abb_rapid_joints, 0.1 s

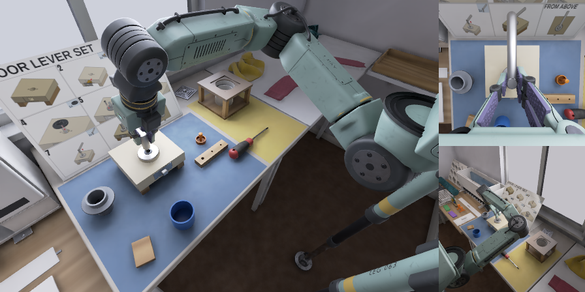R joints 18 109 -79 106 91 -95 -90, 670 286 139, 34 -1 -94, -1 -100 0, 17. Torso joints 566. Base. Camera 302 421 504, 44 -50 -75, -72 -69 4
MoveAbsJ [17.8,109.2,-79.5,106.0,91.3,-94.7,-90.5], vmax, fine, tool0;
g_MoveTo 16.6;
Set_torso [566.3];
Set_base [0.0,0.0,0.0];

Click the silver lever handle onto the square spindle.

MoveAbsJ [17.9,109.2,-79.4,106.5,91.2,-94.6,-90.0], vmax, fine, tool0;
g_MoveTo 0.4;
Set_base [0.0,0.1,0.0];
